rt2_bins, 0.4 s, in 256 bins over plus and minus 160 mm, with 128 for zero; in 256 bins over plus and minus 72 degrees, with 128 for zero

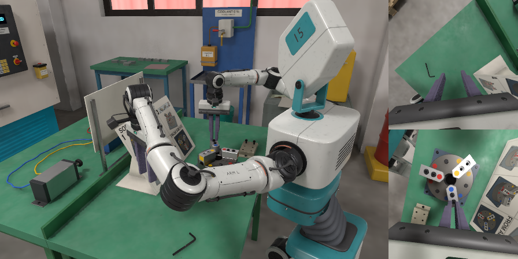R 451 10 137, 0 0 -100, 85 52 0, 11. L 379 440 199, 0 0 -100, 99 -16 0, 50. Base. Camera -234 885 697, 61 -67 -42, -74 -67 -2

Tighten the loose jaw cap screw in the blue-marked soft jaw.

0 124 127 128 128 128 65 204 128 128 128 128 128 128 156 128 128 128
